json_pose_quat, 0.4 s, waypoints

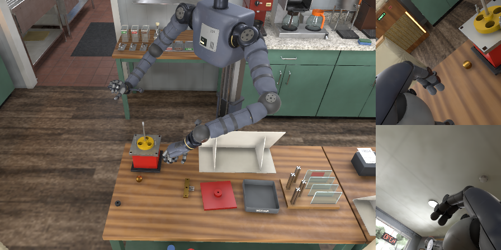R 576 -221 1120, 77 64 -5, 4 4 100, 26, tips 15 26 124, 24 68 125, 7 67 125, -10 40 66, -21 40 59. L 573 277 1016, 2 -3 -100, -69 73 -4, 48, tips 15 -15 124, 23 -77 126, 6 -79 125, -10 -40 66, -21 -39 60. Base. Camera 1130 981 2000, -51 -57 -65, -75 66 1
{"right": {"position": [0.576, -0.221, 1.120], "rotation": [0.293, 0.307, 0.658, 0.622], "gripper": 0.026, "thumb": [0.015, 0.026, 0.124], "index": [0.024, 0.068, 0.125], "middle": [0.007, 0.067, 0.125], "ring": [-0.010, 0.040, 0.066], "little": [-0.021, 0.040, 0.059]}, "left": {"position": [0.573, 0.277, 1.016], "rotation": [0.006, -0.370, 0.929, -0.017], "gripper": 0.048, "thumb": [0.015, -0.015, 0.124], "index": [0.023, -0.077, 0.126], "middle": [0.006, -0.079, 0.125], "ring": [-0.010, -0.040, 0.066], "little": [-0.021, -0.039, 0.060]}, "base": [0.000, 0.000, 0.000]}

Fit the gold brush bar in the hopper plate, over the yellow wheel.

{"right": {"rotation": [0.293, 0.308, 0.657, 0.622], "gripper": 0.027, "thumb": [0.016, 0.026, 0.124], "ring": [-0.010, 0.041, 0.064]}, "left": {"position": [0.556, 0.307, 0.936], "rotation": [0.007, -0.370, 0.929, -0.016], "gripper": 0.037, "thumb": [0.015, -0.019, 0.124], "index": [0.023, -0.075, 0.125], "middle": [0.006, -0.075, 0.125], "ring": [-0.010, -0.039, 0.066], "little": [-0.021, -0.038, 0.060]}, "base": [0.000, 0.000, 0.001]}
